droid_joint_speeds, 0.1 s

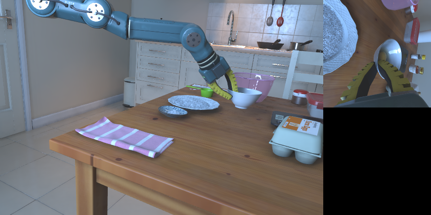R joints -29 36 33 20 10 -48 75, 621 306 79, 51 43 -75, 57 48 67, 1. Torso joints 315. Base. Camera 789 -528 263, -43 85 -29, 88 47 7

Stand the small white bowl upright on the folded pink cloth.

[0.00, 0.04, -0.05, -0.02, 0.00, 0.02, 0.00, 1.00, 0.000, 0.000, 0.000, 0.00]
